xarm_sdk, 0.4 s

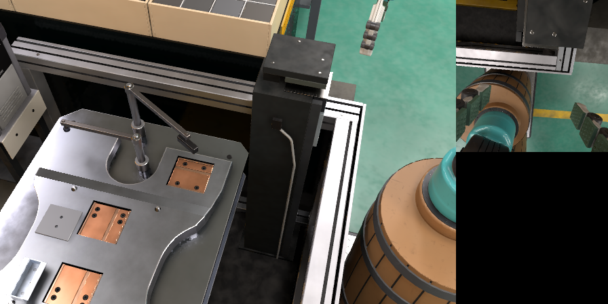R 506 -165 333, -1 -1 -100, -13 -99 1, 103. Camera 582 677 990, 16 -58 -80, -96 -26 0
arm.set_servo_cartesian([505.7, -165.1, 333.1, 179.5, 0.7, -7.3])
arm.set_gripper_position(756)

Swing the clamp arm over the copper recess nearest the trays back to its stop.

arm.set_servo_cartesian([574.5, -122.1, 316.1, 179.9, 0.1, -11.4])
arm.set_gripper_position(727)
